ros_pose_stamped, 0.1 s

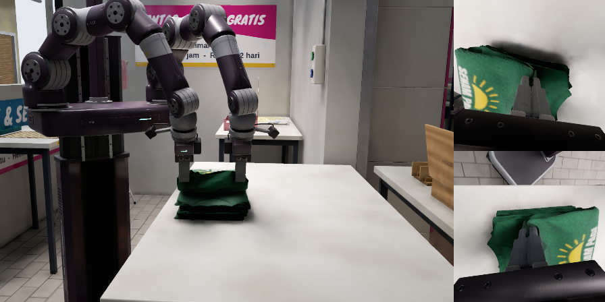R 353 92 113, -28 16 -95, -83 46 32, 4. L 441 222 114, -26 17 -95, 78 -55 -31, 5. Base. Camera 1364 -491 400, -80 58 -18, 58 81 1
right_pose: {position: {x: 0.3532, y: 0.0917, z: 0.1134}, orientation: {x: 0.500, y: -0.851, z: -0.142, w: 0.079}}
right_gripper: {position: 0.0038}
left_pose: {position: {x: 0.4410, y: 0.2218, z: 0.1140}, orientation: {x: -0.877, y: -0.455, z: 0.074, w: 0.137}}
left_gripper: {position: 0.0048}
base: {forward: 0.0000, left: 0.0000, turn_left: 0.000}

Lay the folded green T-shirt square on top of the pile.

right_pose: {position: {x: 0.3573, y: 0.0881, z: 0.1050}, orientation: {x: 0.500, y: -0.850, z: -0.146, w: 0.081}}
right_gripper: {position: 0.0000}
left_pose: {position: {x: 0.4456, y: 0.2183, z: 0.1063}, orientation: {x: -0.876, y: -0.454, z: 0.076, w: 0.141}}
left_gripper: {position: 0.0000}
base: {forward: 0.0000, left: -0.0001, turn_left: -0.001}
